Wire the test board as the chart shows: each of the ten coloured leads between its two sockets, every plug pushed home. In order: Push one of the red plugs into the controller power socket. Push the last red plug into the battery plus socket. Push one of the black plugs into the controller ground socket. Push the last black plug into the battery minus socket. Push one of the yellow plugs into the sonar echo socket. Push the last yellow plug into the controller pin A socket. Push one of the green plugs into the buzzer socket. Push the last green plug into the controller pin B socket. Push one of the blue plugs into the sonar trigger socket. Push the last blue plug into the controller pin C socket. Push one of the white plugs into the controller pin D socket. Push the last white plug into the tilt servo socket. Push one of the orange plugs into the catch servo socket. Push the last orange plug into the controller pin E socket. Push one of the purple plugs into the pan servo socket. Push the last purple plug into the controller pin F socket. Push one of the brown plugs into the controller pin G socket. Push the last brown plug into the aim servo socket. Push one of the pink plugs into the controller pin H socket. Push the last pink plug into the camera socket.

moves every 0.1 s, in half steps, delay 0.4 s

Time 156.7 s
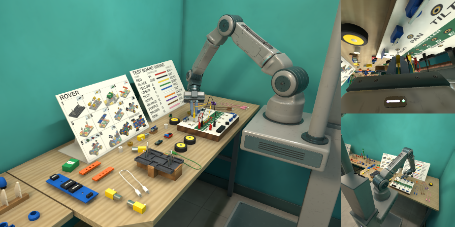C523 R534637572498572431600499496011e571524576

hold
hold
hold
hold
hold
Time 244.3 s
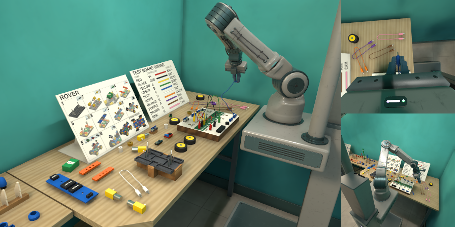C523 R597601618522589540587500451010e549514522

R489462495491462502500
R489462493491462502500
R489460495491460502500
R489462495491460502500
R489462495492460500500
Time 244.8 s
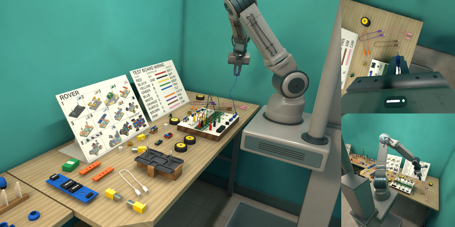C523 R595591617506592538599499485010e565498521

R491460494490460497500
R489460493490460497500
R489462493490460497500
R487466493492460498500
R486468492492460498500e526490503
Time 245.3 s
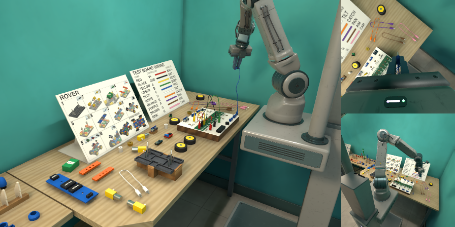C523 R592581615494595531598500520010e578489519

R484472492491460496500e505500503
R480476489491460494500e501502502
R479480486493460494500e492504500
R477482484493460496500e488504499
R473486485493460494500e494502500
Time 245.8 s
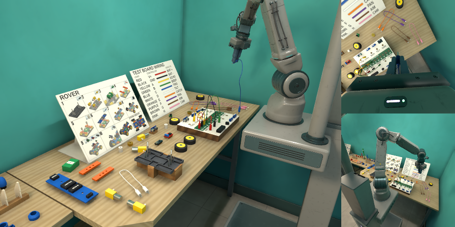C523 R589572613487597520585500553010e588485519

R469492484493460494500e494502500
R470494482495460495500e480508497
R468496479496460493500
R466498479496460493500
R466500479496462493500e477510492
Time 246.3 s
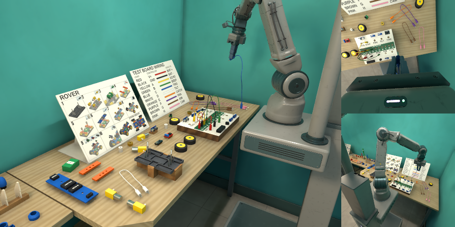C523 R583567610488599510561500579010e586485519

R468500479496462493500e470514490
R462500478496460491500e480510489
R466500479498460491500e481510487
R468500479498460491500e474512483
R464500478500460492500e478512482
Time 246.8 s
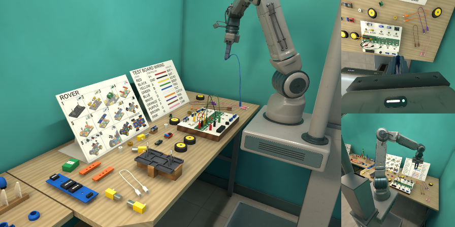C523 R575567605492600503530500595010e583487518

R466500481500462492500e480512482
R472500482500464494500e476514481
R473500485500468494500e480512482
R475500485500472494500e478514482
R481500487501476496500e476516481
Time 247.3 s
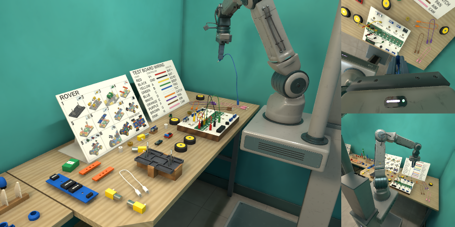C523 R566567598500600500492500600010e576490513

R482500489501480496500
R486500492501484496500
R489500495501488498500
R493500496501492498500
R497500497501494498500
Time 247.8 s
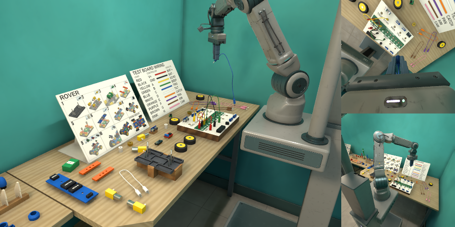C523 R560567595505600501468500595010e570494508

hold
R500500500
hold
hold
hold
